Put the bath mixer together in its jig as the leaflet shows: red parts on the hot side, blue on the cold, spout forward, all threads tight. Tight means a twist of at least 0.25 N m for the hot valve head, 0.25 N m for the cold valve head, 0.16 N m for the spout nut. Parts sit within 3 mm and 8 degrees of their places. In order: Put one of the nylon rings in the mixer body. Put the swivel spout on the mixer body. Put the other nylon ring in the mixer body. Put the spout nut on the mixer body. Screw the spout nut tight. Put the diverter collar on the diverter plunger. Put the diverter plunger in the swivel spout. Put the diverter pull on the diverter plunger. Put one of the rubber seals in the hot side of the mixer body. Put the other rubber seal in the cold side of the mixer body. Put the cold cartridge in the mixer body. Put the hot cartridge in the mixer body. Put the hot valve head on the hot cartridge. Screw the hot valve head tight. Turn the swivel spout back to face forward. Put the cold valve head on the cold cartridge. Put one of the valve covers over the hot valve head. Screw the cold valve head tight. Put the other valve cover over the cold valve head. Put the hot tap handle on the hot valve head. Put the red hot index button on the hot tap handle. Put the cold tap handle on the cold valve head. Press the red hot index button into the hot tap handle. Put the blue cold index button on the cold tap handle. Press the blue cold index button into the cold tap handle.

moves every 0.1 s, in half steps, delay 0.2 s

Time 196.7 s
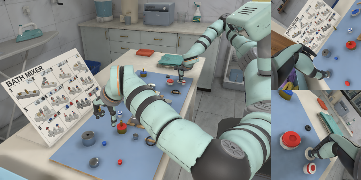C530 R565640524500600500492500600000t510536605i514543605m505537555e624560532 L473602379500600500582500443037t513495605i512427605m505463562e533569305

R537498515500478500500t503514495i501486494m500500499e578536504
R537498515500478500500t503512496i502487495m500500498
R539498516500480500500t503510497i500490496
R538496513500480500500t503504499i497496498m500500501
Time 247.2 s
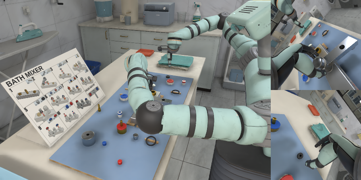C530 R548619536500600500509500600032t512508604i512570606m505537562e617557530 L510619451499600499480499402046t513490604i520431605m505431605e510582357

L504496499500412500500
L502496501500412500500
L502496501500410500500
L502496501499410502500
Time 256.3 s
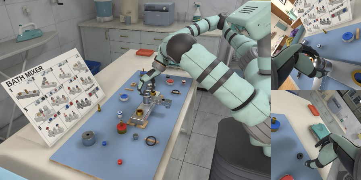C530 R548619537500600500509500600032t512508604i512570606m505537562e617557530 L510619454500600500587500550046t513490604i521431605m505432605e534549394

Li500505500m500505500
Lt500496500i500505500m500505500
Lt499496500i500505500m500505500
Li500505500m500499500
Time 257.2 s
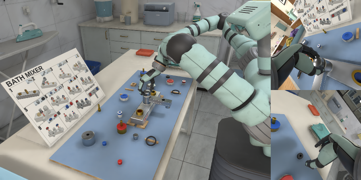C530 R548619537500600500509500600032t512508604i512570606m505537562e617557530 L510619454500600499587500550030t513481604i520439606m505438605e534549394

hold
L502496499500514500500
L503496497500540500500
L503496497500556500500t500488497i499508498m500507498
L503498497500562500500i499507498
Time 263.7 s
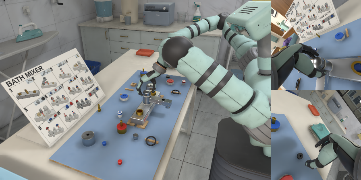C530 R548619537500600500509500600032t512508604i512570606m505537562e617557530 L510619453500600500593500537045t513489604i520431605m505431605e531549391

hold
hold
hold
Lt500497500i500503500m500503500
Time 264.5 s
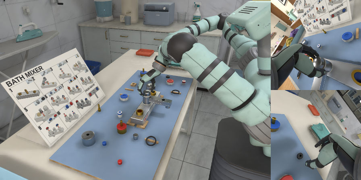C530 R548619537500600500509500600032t512508604i512570606m505537562e617557530 L510619454500600500587500549041t513487604i520434605m505434605e534548394

Li500505500m500505500
Lt500496500i500506500m500499500
Lt500499501i500500499m500499500
Lt500494499i499504499m500505499
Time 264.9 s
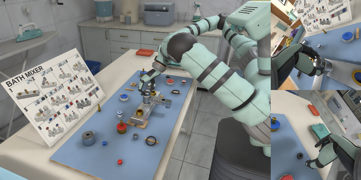C530 R548619537500600500509500600032t512508604i512570606m505537562e617557530 L510619454500600500587500550031t513482605i520439605m505437606e534548394

Lt501488497i499507498m500508497
Lt501488497i499508499m500508498
Lt500488497i499509498m500508498
L503496497500504500500
L503496497500526500500
L503496497501550498500t500486496i499509498m500509497
L503498497501560498500t500488498i499508499m500508498
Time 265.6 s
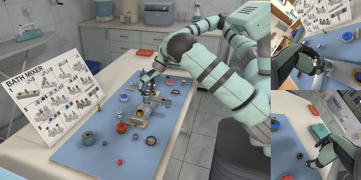C530 R548619537500600500509500600032t512508604i512570606m505537562e617557530 L510619454500600500587501549028t514481604i520441605m505439605e534548394

L504498495500562500500t500487497i499509498m500509497
L504498495500562500500t500484496i498510498m500510497
L504498495500562500500t500482495i498511497
L504498495500562500500
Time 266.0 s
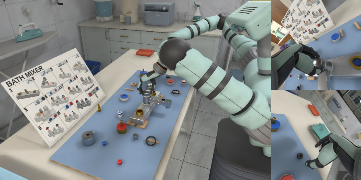C530 R548619537500600500509500600032t512508604i512570606m505537562e617557530 L511619453500600499600500509028t514480604i521441606m505439605e527550384

L504498495501562498500t500483495
L502498494501562498500
L502498494500562500500
L502498494500562500500
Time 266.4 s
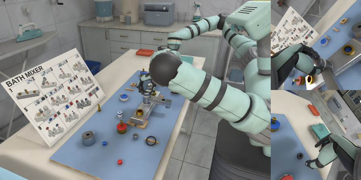C530 R548619537500600500509500600032t512508604i512570606m505537562e617557530 L511619453500600499593500462027t513480604i520441605m505439605e519557372

L502498494501564498500
L500498494502564499500
L500498494502562499500
L500498494500562500500
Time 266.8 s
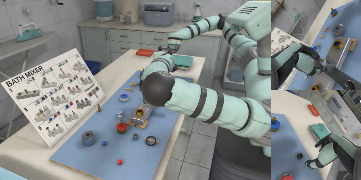C530 R548619537500600500509500600032t512508604i512570606m505537562e617557530 L511619452499600499565500424027t513480604i520441605m505439605e514566361

L499500496500562500500
L499500496501562498500
L499500496501562498500
L499500496500562500500
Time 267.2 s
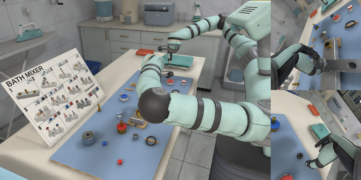C530 R548619537500600500509500600032t512508604i512570606m505537562e617557530 L511619451499600500523500403027t514480604i520441605m505440605e512574355

L497500495500562500500
L497500497500562500500
L499500498500562500500
L499500498500562500500
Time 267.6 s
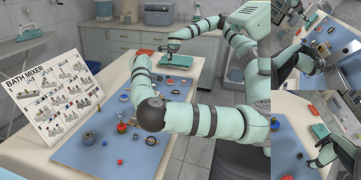C530 R548619537500600500509500600032t512508604i512570606m505537562e617557530 L510619451499600500476500403027t514480604i520441605m505439605e510582357

L499500498500562500500
L499500498500562500500
L498498499500558500500
L498498499500536500500
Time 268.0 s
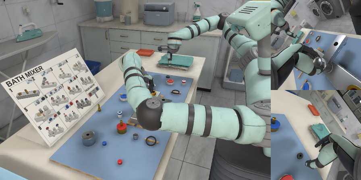C530 R548619537500600500509500600032t512508604i512570606m505537562e617557530 L510619451500600501430500429027t514480604i520441605m505440605e511588369

Lt498483496m500510497
hold
hold
Lt499491498i499505499m500505499
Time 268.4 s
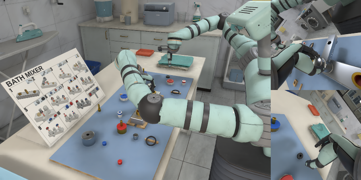C530 R548619537500600500509500600032t512508604i512570606m505537562e617557530 L509619451500600501416501445027t515480604i520441605m505440605e512588374

Lt501500500i500500501m500501500
L501500498500502500500t500501500i500499500m500499500
L501500498t500502500i500499500m500499500
Li500498499m500498499
Lt500502500i500498500m500497500
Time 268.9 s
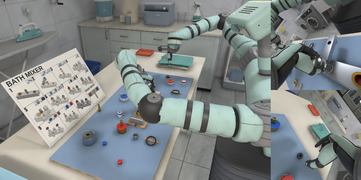C530 R548619537500600500509500600032t512508604i512570606m505537562e617557530 L509619451500600501416501446029t515481605i521440606m506439606e512588374

Lt499508500i499492500m500493500
hold
Lt498505500m500497500
Li500499500
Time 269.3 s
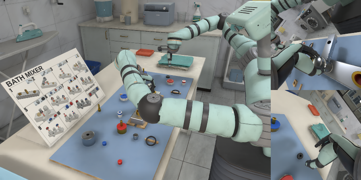C530 R548619537500600500509500600032t512508604i512570606m505537562e617557530 L509620451500600501416501446037t515485605i520436606m506435606e512588374

hold
hold
L501496496500478500500
L503496497500442500500e491494452
L503496497500420500500
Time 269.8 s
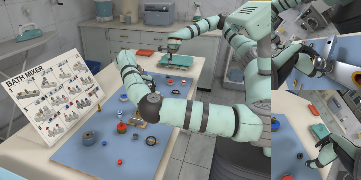C530 R548619537500600500509500600032t512508604i512570606m505537562e617557530 L509620451500600501416501446046t513490605i520432606m506431606e512588374

L504498495500412500500
L503498497500410500500
L502496499502410501500
L504496499502410501500
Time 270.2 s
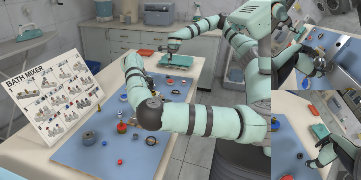C530 R548619536500600500509500600032t512508604i512570606m505537562e617557530 L510620451499600500456499410046t513490605i520432606m506432606e510585361

L504496499502410501500
L504496499502412501500
L504496499500412500500
L502496501500412500500
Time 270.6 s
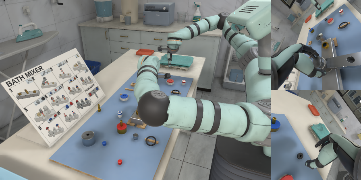C530 R548619537500600500509500600032t512508604i512570606m505537562e617557530 L511620451500600499532500405046t513490605i520432606m506432606e513570356

L501496502500410500500
L502496501499410502500e534444577
L502496499499410502500
L501496498498410501500
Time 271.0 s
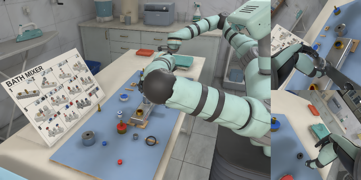C530 R548619537500600500509500600032t512508604i512570606m505537562e617557530 L511619452501600500579499439046t513490605i520432606m506432606e516561365

L500496500498410501500
L500496500498410501500
L501496498498410501500
L502496499500432500500
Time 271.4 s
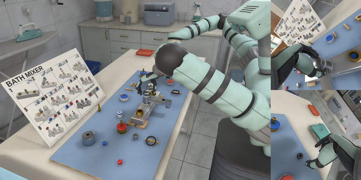C530 R548619537500600500509500600032t512508604i512570606m505537562e617557530 L511620453500600500600500503046t513490605i520432606m506432606e526551382

L504496499500468500500
hold
hold
hold
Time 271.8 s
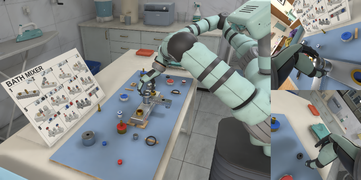C530 R548619537500600500509500600032t512508604i512570606m505537562e617557530 L510619454500600500587500549046t513490605i520432606m506432606e535548394

hold
Lt500497500i500503500m500503500
Lt500495500i500505500m500505500
L501496496t500495500m500506500
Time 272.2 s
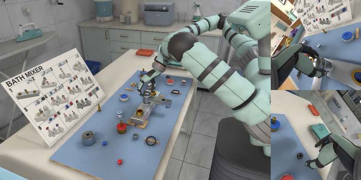C530 R548619537500600500509500600032t512508604i512570606m505537562e617557530 L510619454500600500587500550046t513490605i520432606m506432606e535548395

Lt500495500i500506500m500506500
Lt500496500i500506500m500506500
Lt500496500i500506500m500501500
Lt500496500i500502500
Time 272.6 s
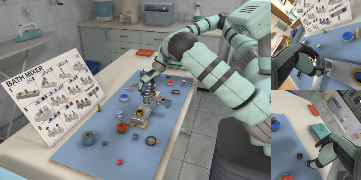C530 R548619537500600500509500600032t512508604i512570606m505537562e617557530 L510619454500600500587500550035t513485605i520437606m506437606e535548395

Lt500497499i500503499m500503499
Lt500491498i499507498m500508498
Lt501487497i499509498m499510497
Lt501486497i499509498
Lt501484496i499510498m500510497
L503496497500504500500t501482495i499510497
L503496497500526500500
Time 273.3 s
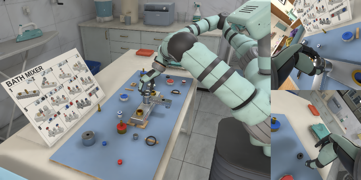C530 R548619537500600500509500600032t512508604i512570606m505537562e617557530 L510619454500600500587500550028t513481604i520441605m505440605e535548395

L503498497500550500500m500511496
L504498495500560500500
L504498495500562500500
L503498497500562500500
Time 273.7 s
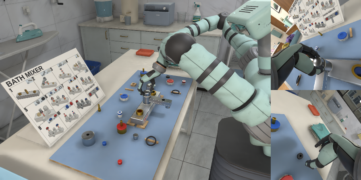C530 R548619537500600500509500600032t512508604i512570606m505537562e617557530 L510619453500600499595500532027t514480604i521442605m506440605e532548390

L503498497501562498500
L504498495502562499500
L502498494502562501500
L502496494500562500500
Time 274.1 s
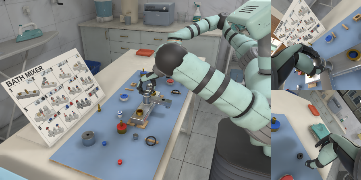C530 R548619537500600500509500600032t512508604i512570606m505537562e617557530 L511619453500600499598500479027t514480604i521442605m506440605e521554375

L502496494501562498500
L502498494501564498500t499484496i498510498m499510497
L502498494500562500500
L502498494502562501500
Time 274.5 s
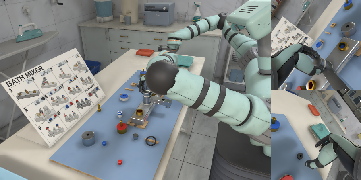C530 R548619537500600500509500600032t512508604i512570606m505537562e617557530 L511619452500600499581500442027t514480604i521442605m506440605e517560366

L501498496502562501500
L500498494501562498500
L500498494501562498500
L497498495500562500500
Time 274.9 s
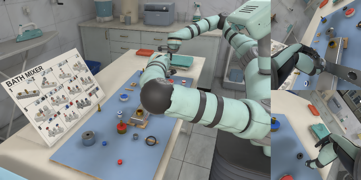C530 R548619537500600500509500600032t512508604i512570606m505537562e617557530 L511619452499600500545500411027t514480604i520442605m505440605e513568357

L497498495500562500500
L499498496501562498500
L499498496500562500500
L497498495500562500500
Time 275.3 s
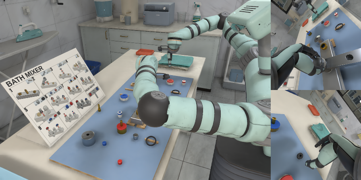C530 R548619537500600500509500600032t512508604i512570606m505537562e617557530 L511619451499600500494500400027t514480604i520442605m505440605e511579356

L497498497500562500500
L497498497500562500500
L497498497500562500500t498483495
L499498498500562500500
